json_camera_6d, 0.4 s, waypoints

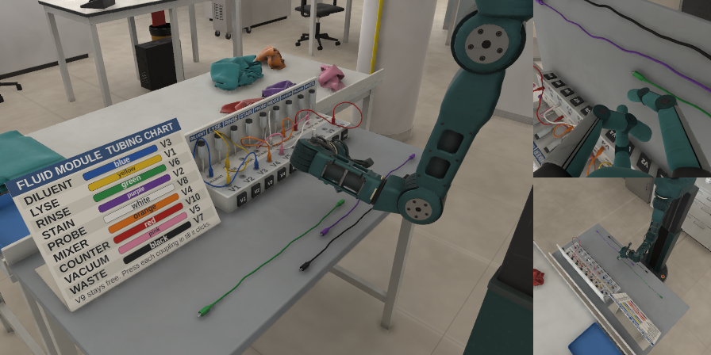R 189 7 1214, 21 46 86, -70 69 -20, 27, tips 0 30 107, 16 9 153, -15 9 152. Base. Camera 1625, 0 -84 -54
{"arm": {"position": [0.189, 0.007, 1.214], "rotation": [0.685, 0.563, -0.463, -0.698, 0.689, -0.196], "gripper": 0.027, "thumb": [0.000, 0.030, 0.107], "index": [0.016, 0.009, 0.153], "middle": [-0.015, 0.009, 0.152]}, "base": [0.000, 0.000, 0.000]}

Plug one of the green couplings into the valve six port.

{"arm": {"position": [0.187, 0.042, 1.208], "rotation": [0.770, 0.372, -0.519, -0.515, 0.842, -0.162], "gripper": 0.027, "thumb": [0.000, 0.030, 0.107], "index": [0.016, 0.009, 0.153], "middle": [-0.016, 0.009, 0.153]}, "base": [0.000, 0.000, 0.000]}
